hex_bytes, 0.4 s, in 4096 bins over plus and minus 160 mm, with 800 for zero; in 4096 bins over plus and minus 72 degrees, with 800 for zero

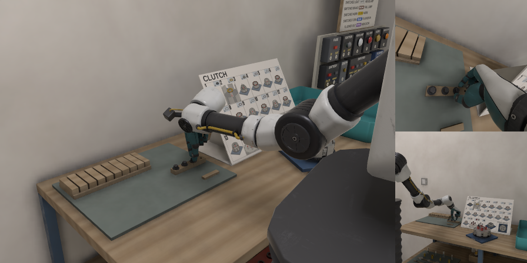R -17 468 976, 0 100 0, -28 0 96, 10, tips 15 29 124, 15 64 125, 6 43 74, -10 40 66, -21 39 60. Base. Camera 512, 0 37 93, 100 1 0

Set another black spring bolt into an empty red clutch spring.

8067F783C809802807E71800800800800800800800800800800800800800800800800800800
